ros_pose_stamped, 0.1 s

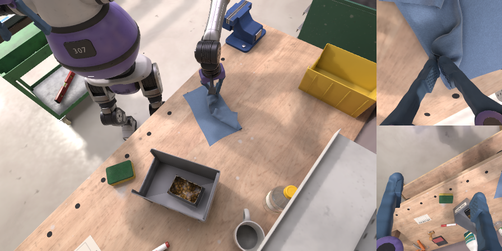R 375 31 421, 0 0 -100, 0 100 0, 100. L 366 532 48, -2 9 -100, 16 -98 -9, 1. Camera 896 475 783, -46 -7 -89, 6 99 -11
right_pose: {position: {x: 0.3748, y: 0.0306, z: 0.4206}, orientation: {x: 0.000, y: 1.000, z: 0.001, w: 0.000}}
right_gripper: {position: 0.1000}
left_pose: {position: {x: 0.3659, y: 0.5319, z: 0.0477}, orientation: {x: -0.996, y: -0.082, z: 0.004, w: 0.045}}
left_gripper: {position: 0.0013}

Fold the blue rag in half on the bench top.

left_pose: {position: {x: 0.3657, y: 0.5274, z: 0.0510}, orientation: {x: -0.996, y: -0.070, z: 0.004, w: 0.060}}
left_gripper: {position: 0.0000}
